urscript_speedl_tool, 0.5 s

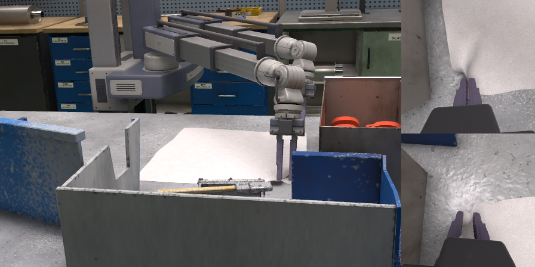R 180 534 1257, -10 93 -35, -96 0 27, 17. L 269 530 1595, -13 92 -38, -96 -1 29, 2. Camera 550, -2 31 95, 100 5 0

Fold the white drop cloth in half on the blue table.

speedl(in_tool([0.000, -0.001, -0.002, 0.00, 0.00, 0.00]), a=5) # right
rq_move(214) # right
speedl(in_tool([0.000, 0.000, 0.000, 0.00, 0.00, 0.00]), a=5) # left
rq_move(255) # left
